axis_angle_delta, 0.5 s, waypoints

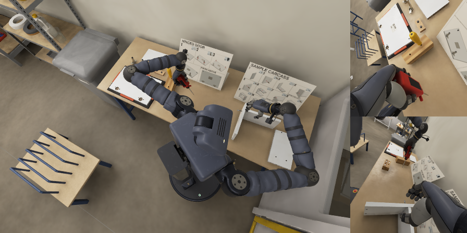R 431 33 260, -14 7 -99, -17 98 9, 45, tips 15 18 124, 21 77 125, 4 78 125, -13 80 122, -27 82 110. L 225 490 224, 26 -43 -87, 64 -60 48, 35, tips 16 -22 124, 24 -72 126, 5 -73 126, -12 -61 120, -27 -67 109. Base. Camera -95 -177 1282, 11 40 -91, 86 -50 -11

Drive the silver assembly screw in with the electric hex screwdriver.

right position: 3.2 0.3 -3.1; rotation: 0.09 0.31 -0.95 20.2; gripper: 4.9; thumb: 0.0 -0.3 0.0; index: 0.0 0.2 0.0; middle: 0.0 0.1 0.0; ring: 0.0 0.1 0.0; little: 0.0 0.0 0.0
left position: 4.6 -6.8 -5.3; rotation: -0.92 -0.39 0.10 21.6; gripper: 2.0; thumb: 0.5 -4.6 -2.1; index: -0.4 3.0 -1.1; middle: -0.1 1.9 -0.7; ring: 0.1 -0.1 0.0; little: 0.0 0.0 0.0
base: 0.0 0.0 0.0
